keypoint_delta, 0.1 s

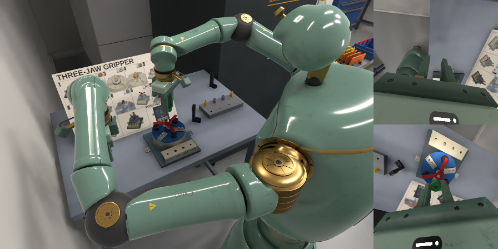R -68 512 669, 1 100 1, -42 1 -91, 25. L -229 516 450, 0 100 -1, -37 1 93, 28. Base. Camera 685, 0 67 75, 100 0 0

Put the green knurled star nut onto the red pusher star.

R499524492485500478512499521 L500500500 B500500500
